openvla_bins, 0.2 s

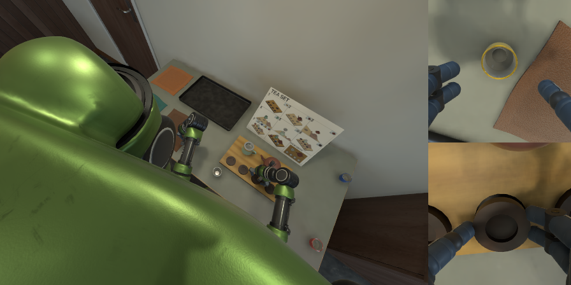R 246 200 835, 0 42 91, 77 58 -26, 49, tips 0 -33 145, 12 33 147, -12 35 147. L -142 -14 870, 0 42 91, -96 -25 12, 79, tips 0 48 145, 12 -47 147, -12 -47 147. Base. Head 37 65. Camera 892, 0 -42 -91

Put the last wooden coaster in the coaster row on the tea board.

128 129 130 128 128 128 71 128 128 128 128 128 128 128 128 128 128 128 128 128 128 128 159 128 128 128 128 128 128 128 128 128 128 128 128 128 128
